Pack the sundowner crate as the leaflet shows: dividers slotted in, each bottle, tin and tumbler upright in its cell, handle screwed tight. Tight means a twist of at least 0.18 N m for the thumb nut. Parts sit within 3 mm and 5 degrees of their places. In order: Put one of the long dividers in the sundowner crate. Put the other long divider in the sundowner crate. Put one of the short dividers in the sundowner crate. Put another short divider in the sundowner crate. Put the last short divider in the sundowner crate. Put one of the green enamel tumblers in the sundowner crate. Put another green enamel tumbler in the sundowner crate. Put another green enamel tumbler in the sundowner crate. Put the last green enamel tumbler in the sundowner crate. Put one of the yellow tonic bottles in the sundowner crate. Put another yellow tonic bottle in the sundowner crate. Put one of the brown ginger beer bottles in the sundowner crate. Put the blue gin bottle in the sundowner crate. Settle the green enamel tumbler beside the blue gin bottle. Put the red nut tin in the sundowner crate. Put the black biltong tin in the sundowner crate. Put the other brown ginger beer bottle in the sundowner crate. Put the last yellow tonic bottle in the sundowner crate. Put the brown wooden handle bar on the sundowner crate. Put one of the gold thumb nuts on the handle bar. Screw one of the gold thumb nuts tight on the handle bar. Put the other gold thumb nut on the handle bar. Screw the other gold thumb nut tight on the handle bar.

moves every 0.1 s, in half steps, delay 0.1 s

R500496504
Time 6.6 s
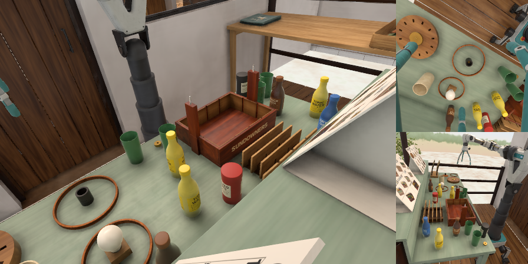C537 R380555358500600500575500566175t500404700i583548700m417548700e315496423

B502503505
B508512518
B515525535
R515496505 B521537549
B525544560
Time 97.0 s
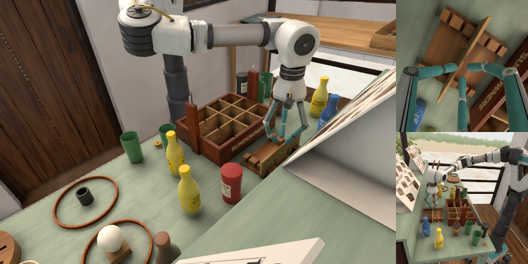C537 R555618390500600500433500574021t500483700i515509699m485509699e463533403

hold
R501500502
R500506500
R500514500499498498500
R500520500
R500522500
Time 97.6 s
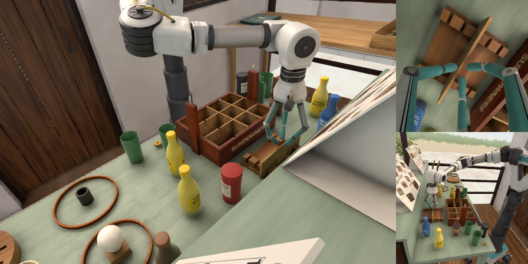C537 R555619390500600500433500574021t500483700i515509699m485509699e464534403

R501520502
R499514503
R499510503
hold
hold
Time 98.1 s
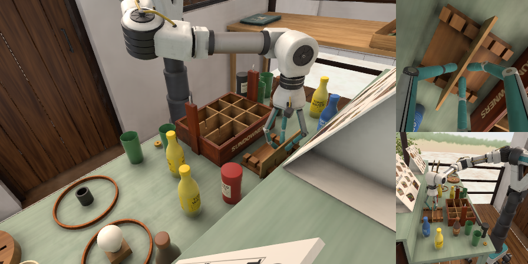C537 R555623390501600500433501574021t500483700i515509699m485509699e464535404

hold
Rt500506500i496498500m504497500
hold
Rt500506500i496497500m504497500
Rt500506500i496497500m504497500
Rt500506500i496497500m504497500
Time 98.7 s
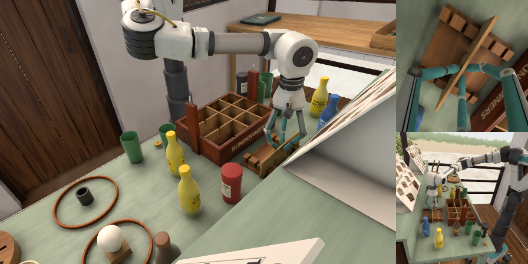C537 R555624390501600500433501574012t500489700i511507700m489506699e464536404

Rt500500499i495497500m500499500
Ri495496500m499500500
Rt500500499i495496499
Rt500503499i498498498m502498499
Rt500515495i484490492m517490493
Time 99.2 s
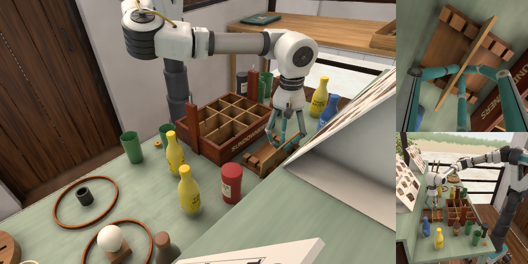C537 R555624390501600500433501574008t500488700i506505700m490506700e464535404

Rt500526489i471482483m531482484
Rt500534484i463476477m537478478
R499494503t500532484i465477477m536478477
R500490504t500531485i464477477
R500482504
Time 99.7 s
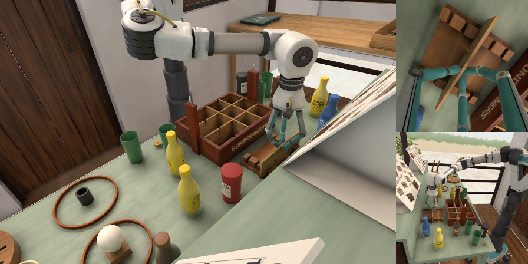C537 R555624390501600500433501574000t500492698i502504698m495504698e464536404

R499474506m535478478
R498468504
R499462503
R501452502
R499436503i465476477
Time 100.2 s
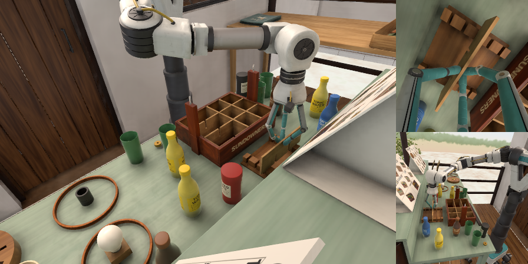C537 R555620390501600500433501574000t500492698i502505698m495505698e464534403

R496420505500502500500
R491410505e491462485
R483422510500510500500
R469448519501524502500
R456476527501538502500
